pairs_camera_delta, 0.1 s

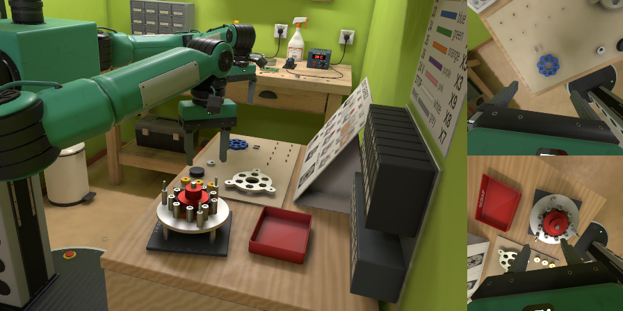R -58 4 810, -5 91 41, -94 10 -34, 63. L 9 -178 1258, -6 91 41, -79 20 -58, 110. Camera 503, 6 -91 -41

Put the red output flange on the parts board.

R: position x=-19 y=+16 z=-22 rotation rx=-0.2 ry=+2.7 rz=+1.3 grip=-6 | L: position x=+0 y=+0 z=+0
